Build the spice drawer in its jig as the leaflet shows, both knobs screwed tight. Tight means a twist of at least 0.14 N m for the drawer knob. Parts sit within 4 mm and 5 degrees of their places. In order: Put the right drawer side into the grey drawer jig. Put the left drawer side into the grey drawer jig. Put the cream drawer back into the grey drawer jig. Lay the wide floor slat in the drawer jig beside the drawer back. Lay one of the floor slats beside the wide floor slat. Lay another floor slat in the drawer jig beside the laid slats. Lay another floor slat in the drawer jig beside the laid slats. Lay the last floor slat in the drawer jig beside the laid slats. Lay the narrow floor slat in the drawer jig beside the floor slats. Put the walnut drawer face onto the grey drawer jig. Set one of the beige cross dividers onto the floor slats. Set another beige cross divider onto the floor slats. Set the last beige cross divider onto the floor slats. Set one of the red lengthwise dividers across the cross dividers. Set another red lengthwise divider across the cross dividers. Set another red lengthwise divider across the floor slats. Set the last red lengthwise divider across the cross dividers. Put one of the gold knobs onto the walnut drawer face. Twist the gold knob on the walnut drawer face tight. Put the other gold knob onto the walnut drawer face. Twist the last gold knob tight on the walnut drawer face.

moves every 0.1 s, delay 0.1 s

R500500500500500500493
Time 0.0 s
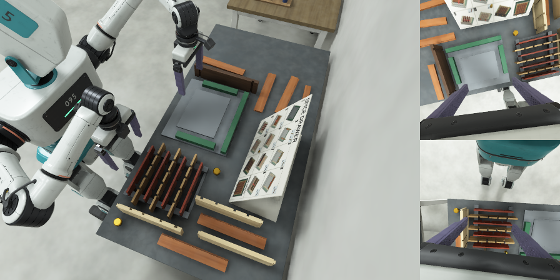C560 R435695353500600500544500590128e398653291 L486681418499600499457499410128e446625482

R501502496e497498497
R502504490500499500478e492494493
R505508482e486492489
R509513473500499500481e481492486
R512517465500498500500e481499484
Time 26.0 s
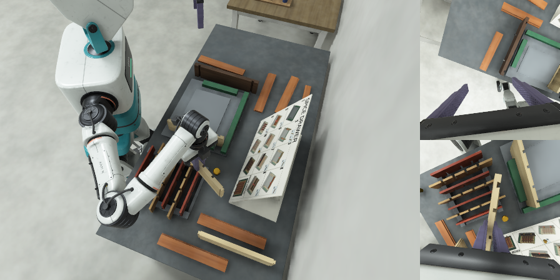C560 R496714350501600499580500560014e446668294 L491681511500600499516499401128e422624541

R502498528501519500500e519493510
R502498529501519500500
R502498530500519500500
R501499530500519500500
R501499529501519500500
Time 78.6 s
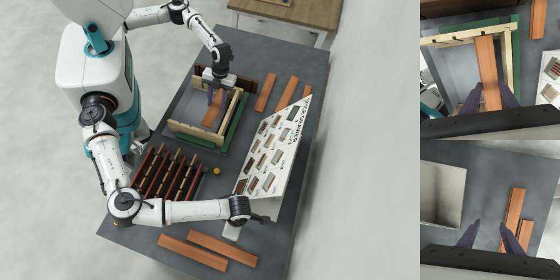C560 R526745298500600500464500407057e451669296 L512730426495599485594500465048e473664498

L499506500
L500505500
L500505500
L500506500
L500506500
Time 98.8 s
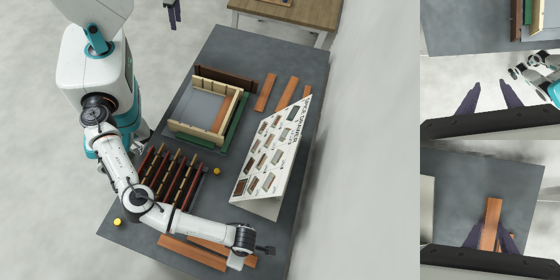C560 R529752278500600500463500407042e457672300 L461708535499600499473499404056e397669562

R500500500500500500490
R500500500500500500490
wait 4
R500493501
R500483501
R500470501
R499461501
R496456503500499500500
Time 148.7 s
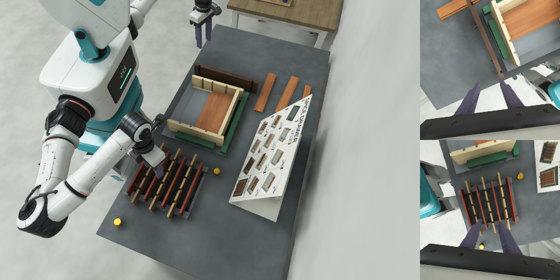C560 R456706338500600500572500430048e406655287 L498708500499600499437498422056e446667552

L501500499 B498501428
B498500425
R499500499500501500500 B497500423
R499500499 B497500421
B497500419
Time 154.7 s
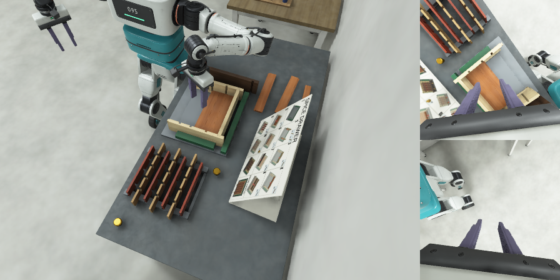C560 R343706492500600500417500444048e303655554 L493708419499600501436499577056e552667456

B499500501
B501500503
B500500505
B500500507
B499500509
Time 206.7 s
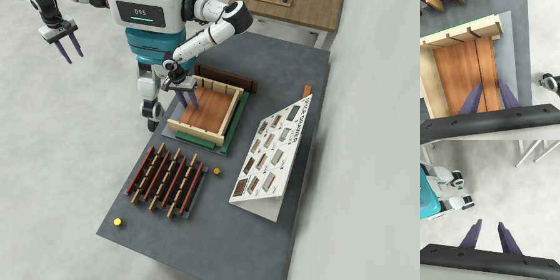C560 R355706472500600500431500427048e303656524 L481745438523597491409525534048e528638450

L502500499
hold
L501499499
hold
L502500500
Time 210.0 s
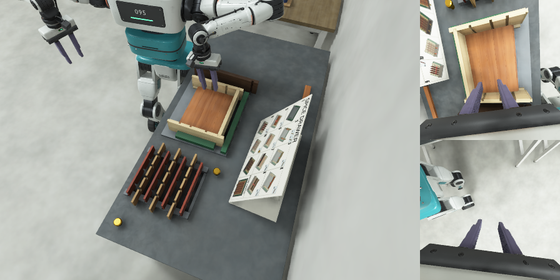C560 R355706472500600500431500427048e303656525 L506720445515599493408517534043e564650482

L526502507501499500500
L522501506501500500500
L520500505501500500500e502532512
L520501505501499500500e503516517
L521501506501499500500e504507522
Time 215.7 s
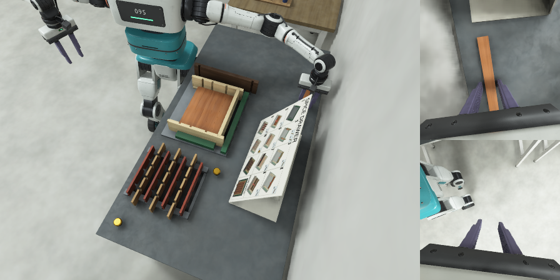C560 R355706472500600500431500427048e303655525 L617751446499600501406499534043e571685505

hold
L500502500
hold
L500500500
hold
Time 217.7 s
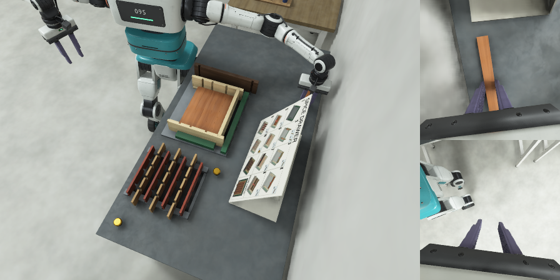C560 R355706472500600500431500427048e303655525 L617750446499600500406499534028e571685505

L487468508
L480465513
L475467515
L469473516
L463480515e498509518
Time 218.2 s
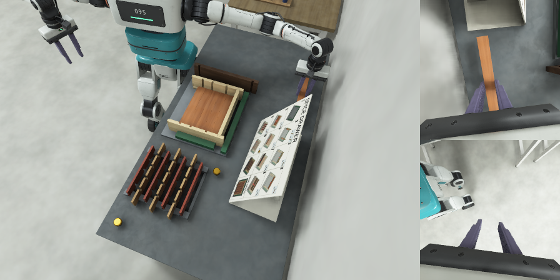C560 R355706472500600500431500427048e303655525 L609734451500600500406500534028e571689512

L459486515501500502500e498502522
L457489515e499495525
L457489515e499491525
L457490514e499491522
L456489512e499490518
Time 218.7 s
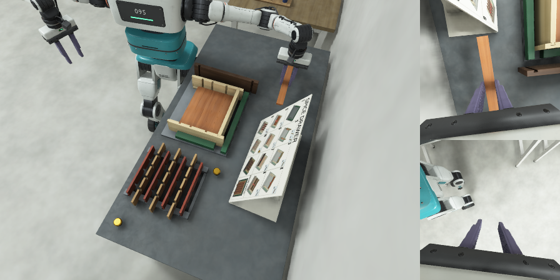C560 R355706472500600500431500427048e303655524 L587725459500600500406500534028e570690524

L456489509e500490513
L454491503
L453494497e502495495
L454495491
L455497486
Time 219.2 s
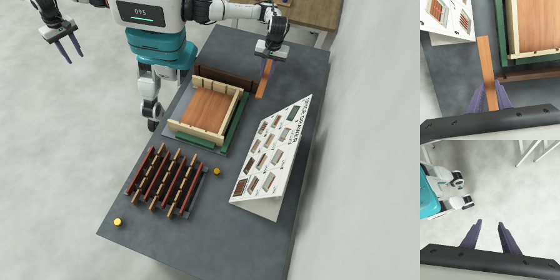C560 R355706472500600500431500427048e303655524 L564720462500600500406500534028e570686529

L456499481e505499469
L458499479e503501463
L459499478
L458500477e501490462
L459501477500501501500
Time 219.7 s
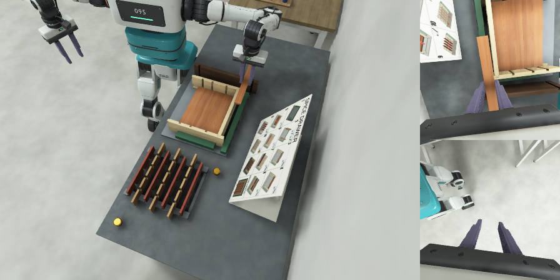C560 R355706472500600500431500427048e303655525 L541719452499600501406499534028e572683512

L460500476
L460499477
L460498478
L459499479
L459500481499500500500e484465464
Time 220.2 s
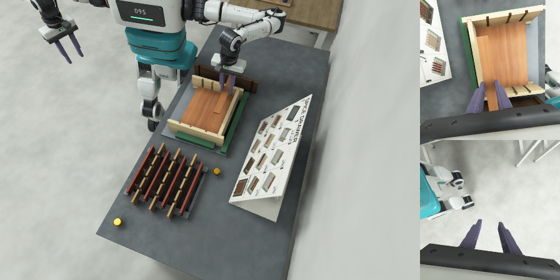C560 R355706472500600500431500427048e303655525 L519719439499600501406499534028e570670491

L459500486499500497500
L459499493499500495500
L458500502500500492500
L458499507500500489500
L460499511500499488500
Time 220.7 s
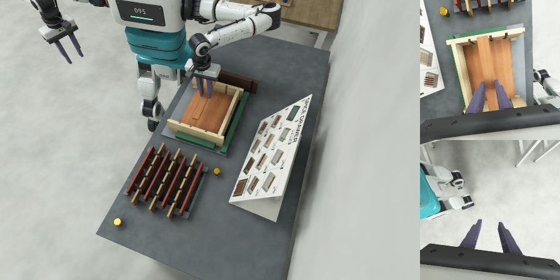C560 R355706472500600500431500427048e303655525 L495719434511599501407510534028e552645465

L463499513501499488500
L468499513501499488500
L472500511500500490500
L479506508500500493500
L487510505501500496500
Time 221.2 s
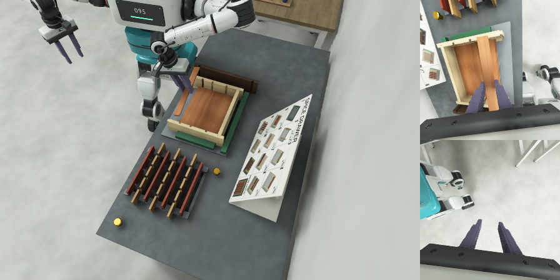C560 R355706472500600500431500427048e303655525 L477719440533594501411531533028e524633450

L494511502
L498509501500500500500
L500505500
hold
hold
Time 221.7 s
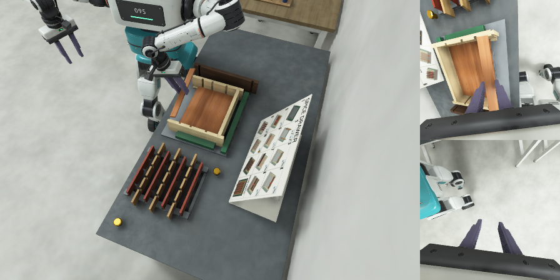C560 R355706472500600500431500427048e303655525 L474723441536593502412533533028e521634448

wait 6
L500501500
L500503500
L500504500
L500504501500500501500
L501505501
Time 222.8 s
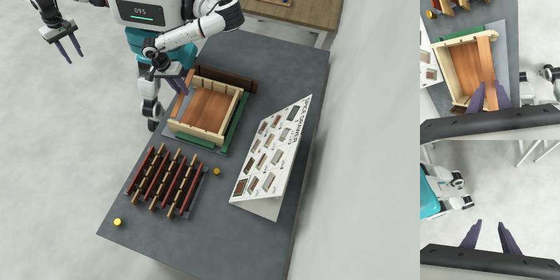C560 R355706472500600500431500427048e303655525 L474724441535593502412533533028e521634448

L501505500
L500505500
L500505500
L500506500
L500506499e500506498
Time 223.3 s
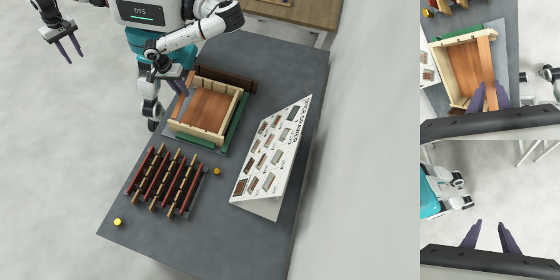C560 R355706472500600500431500427048e303655525 L475727441535594502411532533028e521635447

L500506499
L501505500
L501505501
L500506501
L499506500
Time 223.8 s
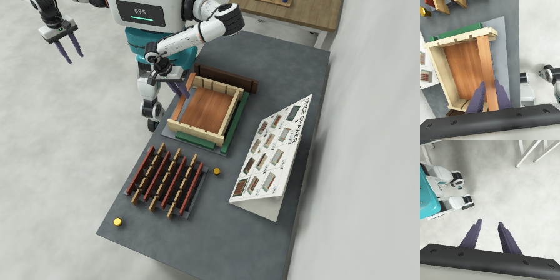C560 R355706472500600500431500427048e303655525 L475730441535594502411532533028e521638446

L499506499
L500506500e500506497
L500506500
L500505500
L500505500
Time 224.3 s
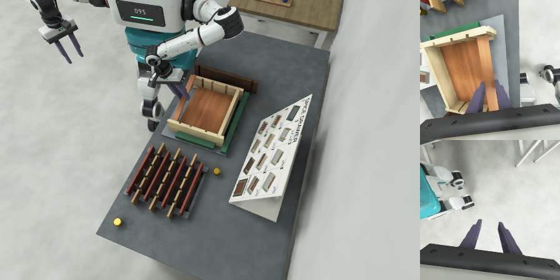C560 R355706472500600500431500427048e303655525 L475734441535594502411532533028e520640445

L500505500e500506498
L500505500
L500505500
L500506500499500500500
L500506500498501501500
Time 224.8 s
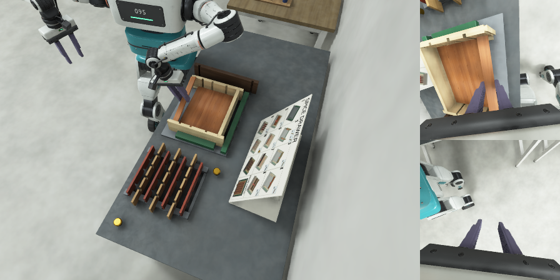C560 R355706472500600500431500427048e303655525 L475736441535594502411532533028e520642444

L500506500498501501500
L500506500497501501500
L500505500497501501500
L500505500497501501500
L500506500497501501500
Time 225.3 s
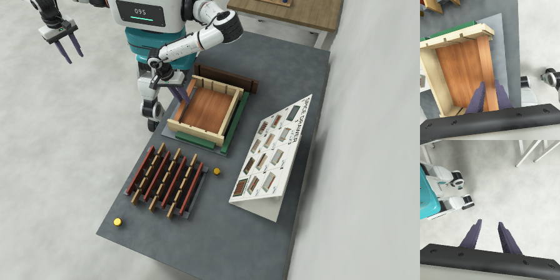C560 R355706472500600500431500427048e303655525 L475740441533594496411532533028e520642444

L499506501497501502500
L499505501497501502500
L500505500497501501500
L501505500498501501500
L500505500498501501500
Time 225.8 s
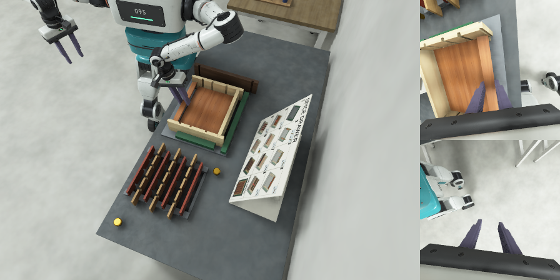C560 R355706472500600500431500427048e303655525 L475743441531595491411532533028e520643444

L500504500
L500503500
L500502500
L500502500
L500502500
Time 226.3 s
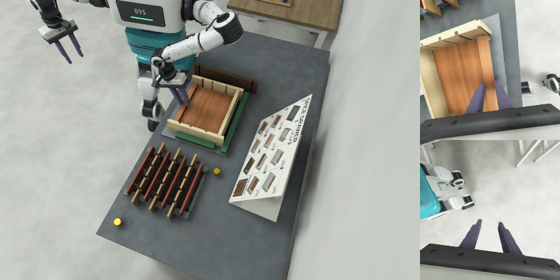C560 R355706472500600500431500427048e303655525 L475745441530595489411532533028e520644443

L500502499e500504498
hold
L500501500
L500502500
L500502500
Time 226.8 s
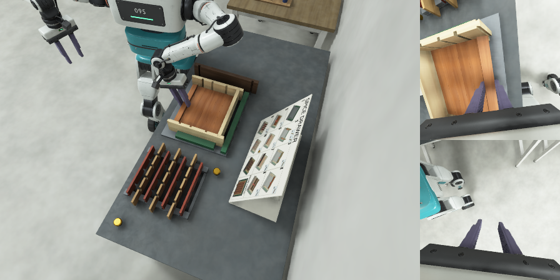C560 R355706472500600500431500427048e303655525 L475746441530595489411532533028e520645443

L500503500
hold
hold
L500500500
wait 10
L500500500500500499515
L500500500500500499507
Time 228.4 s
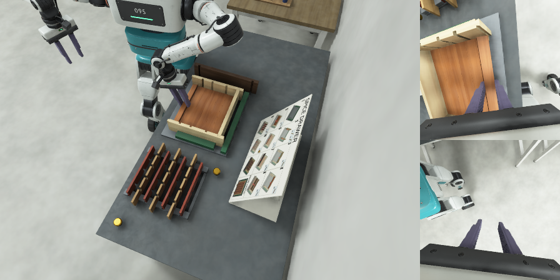C560 R355706472500600500431500427048e303655525 L475746441530595489411532533028e520645443

L500500500500500500500
hold
hold
hold
hold
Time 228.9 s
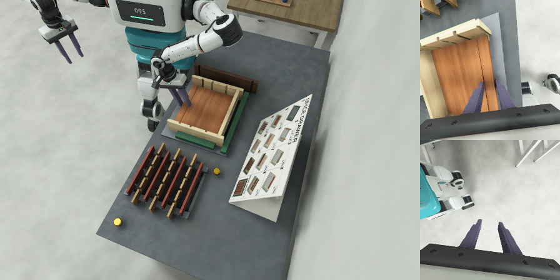C560 R355706472500600500431500427048e303655525 L475746441530595489411532533035e520645443

L500498500
L500497500
hold
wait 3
L501500500
L502500499
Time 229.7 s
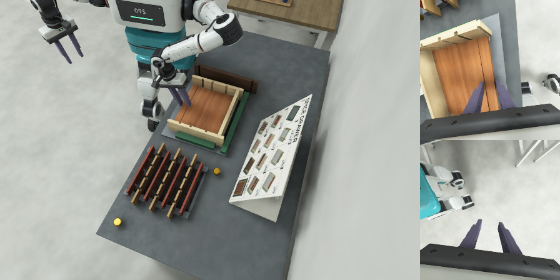C560 R355706472500600500431500427048e303655525 L475745441530595489411532533035e520644443

L502500499
hold
L501500499
hold
L501500499
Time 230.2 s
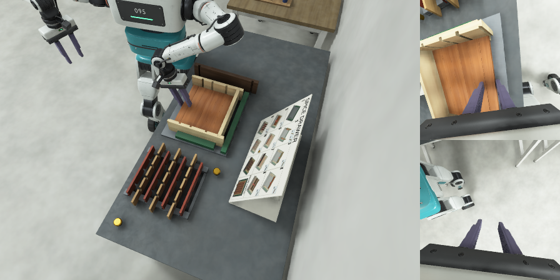C560 R355706472500600500431500427048e303655525 L475745441530595489411532533035e521644443

L502500500
L503500500
hold
L500500500500500500500
hold
hold
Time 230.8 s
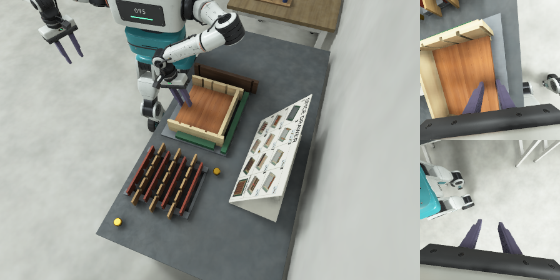C560 R355706472500600500431500427048e303655525 L476745441530595489411532533035e522644444

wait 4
L501501501
hold
L501500500500500499500
hold
Re501505499 Le502503502
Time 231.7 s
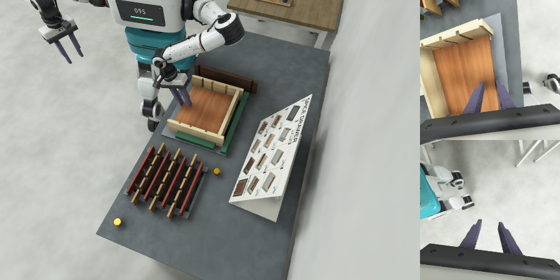C560 R355706472500600500431500427048e303655525 L476745441530595489411532533035e521644443

L499496501
L497488501
L497476501
L499466502500500501500
L505459501501500503500e526486519
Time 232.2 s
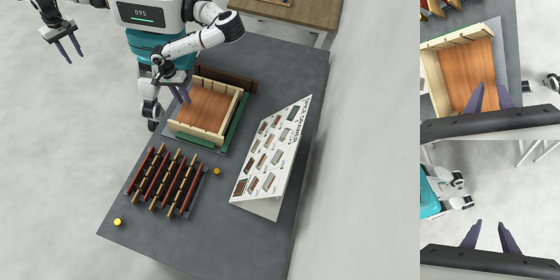C560 R355706472500600500431500427048e303656524 L475740441530595489411532533035e522642445

L513457500503499506500
L520461499504498510500
L526466498505498512500
L526471499505499512500
L522474499504499510500
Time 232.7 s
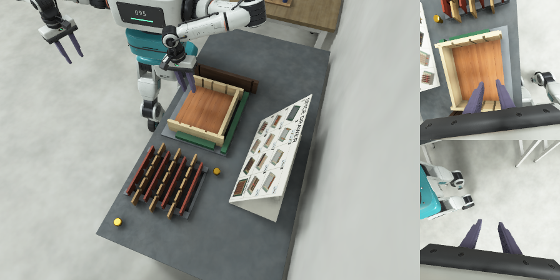C560 R355706472500600500431500427048e303656524 L483718441516599494407517533035e545640461

L517479499503498508500
L514483499503498506500
L511487499502499505500
L508491499501500503500
L505495499501500501500
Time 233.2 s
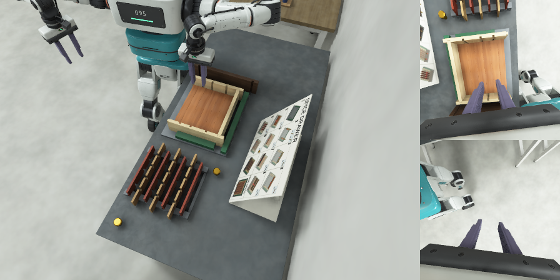C560 R355706472500600500431500427048e303656524 L492707441500600500405500531035e559649474

hold
hold
hold
hold
hold
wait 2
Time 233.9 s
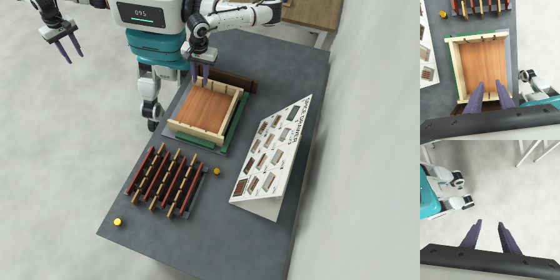C560 R355706472500600500431500427048e303656524 L493705441499600501405499531035e560649475

hold
B500500494
B500500479
L499500500 B500500461
R499500501 B500500452
R499500501 B500500454
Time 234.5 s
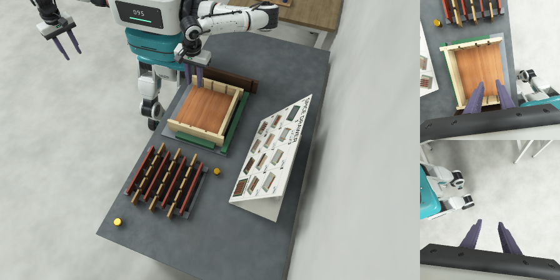C560 R350706479500600500426500433048e303656533 L485705437499600501408499539035e556649468

L500500500 B500500467
B501500485
R501500499 L501500500 B510500493
B525500489
B540499480
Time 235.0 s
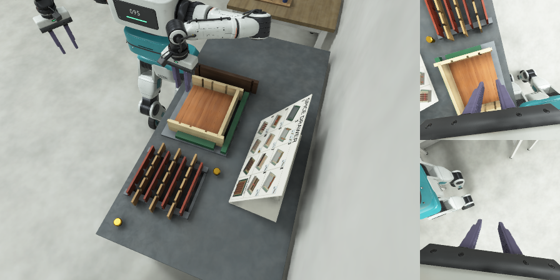C560 R344705485500600499420499440048e302657546 L475705431499600500412499547035e547649455

B550499473
B555499470
B554499471
B547498475
B535499481
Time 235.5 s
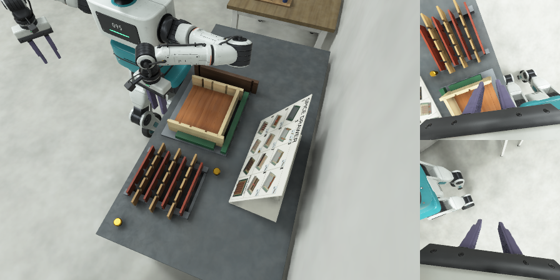C560 R327706469500600500414500448048e293656535 L452706402499600501417499555035e528649421

B520500489
B508500495
B511500494
B525499488
B542499481
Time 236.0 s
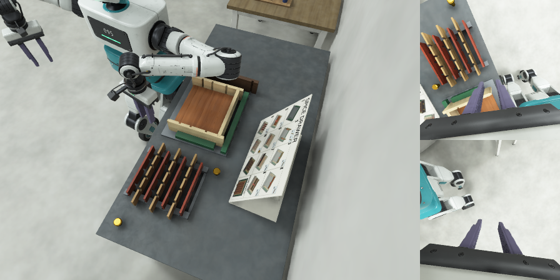C560 R321705465500600500412499452048e288656531 L443705393499600501419499559035e518649406

B553499476
B558499473
B558499473
B553499475
B544499480
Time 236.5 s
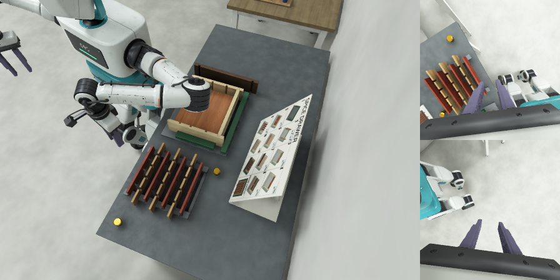C560 R300706448500600500408500461048e274656517 L414706364499600501425499567035e489649369

B532499485
B517500492
B504500499
B498500505
B498500510
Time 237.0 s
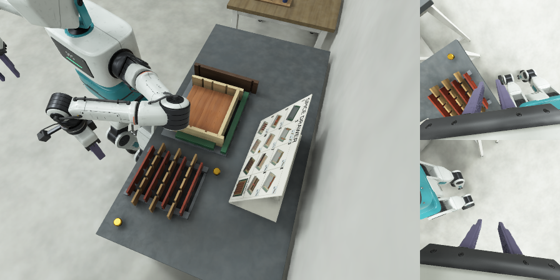C560 R294706444500600500407500464048e269656513 L405705357500600501427499569035e480649359

B499500515
B500500520
B500500525
L501500500 B499500530
R500500499 B498500534
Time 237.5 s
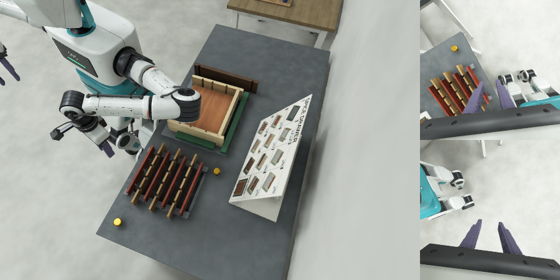C560 R296706437500600500410500457048e267656506 L414705358499600501422499563035e487649365

B498500539
B498500544
B498500548
L501500500 B497500552
B497500556
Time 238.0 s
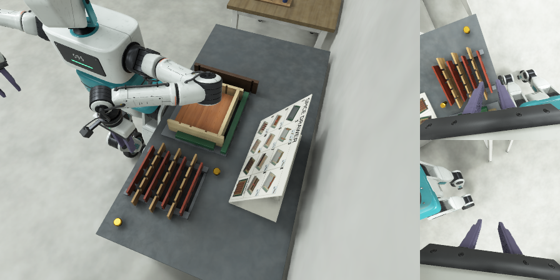C560 R303706421500600500418500443048e264656486 L432705363499600501413499550035e503649381

B497499560
B497499564
R500500499 B497500568
L500500501 B496500570
B496500573
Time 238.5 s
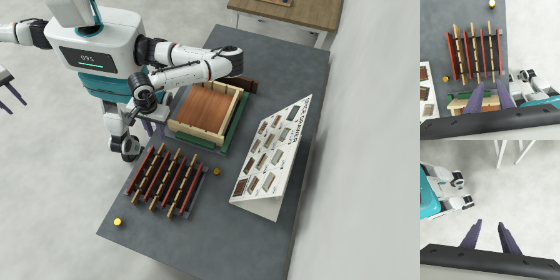C560 R318706401500600500434500425048e264656455 L457705376499600501404499527035e521650410

B496500576
L500500500 B496500578
B496499580
B496499582
L500500500500499500500 B496500583
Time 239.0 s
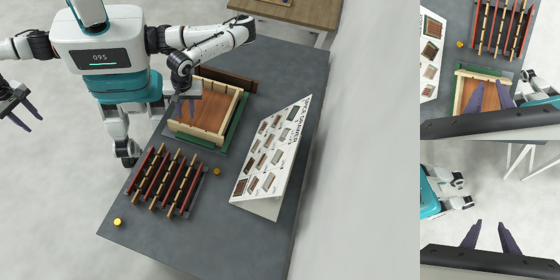C560 R342706382500600500459500409048e274656419 L483706399499600500400499498035e534650450

L500500500 B496500584
B496500585
B495500586
B495500586
B496499586
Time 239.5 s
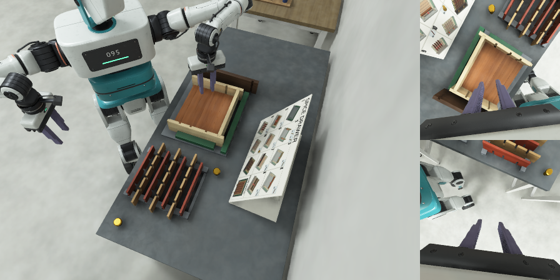C560 R373706371500600500490500400048e297656384 L501706432498600499406498465035e534650496

B496499586
B496500585
B496500584
B496500583
B495500581
